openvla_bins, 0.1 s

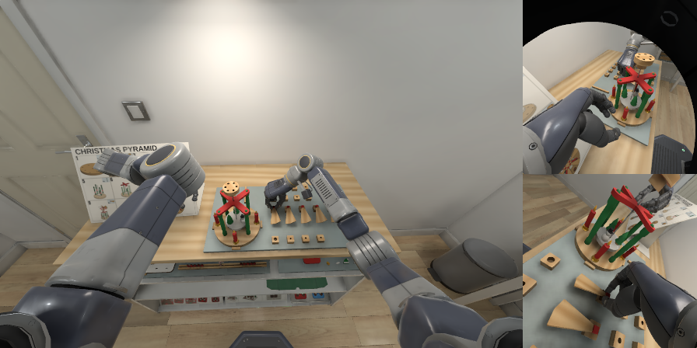R 51 133 711, 0 74 67, -100 2 -3, 0, tips 15 37 123, 16 57 124, 7 44 63, -10 41 57, -22 41 51. L -252 93 597, 44 87 21, -70 48 -53, 28, tips 15 -25 125, 24 -69 125, 7 -68 126, -10 -40 66, -22 -39 60. Base. Camera 621, 0 -74 -67

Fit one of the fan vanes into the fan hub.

129 126 127 128 129 129 0 128 128 128 128 128 128 128 128 128 128 128 128 128 128 128 128 128 128 128 128 128 76 128 128 128 128 128 128 128 128 128 128 128 128 128 128 128 128 128 128
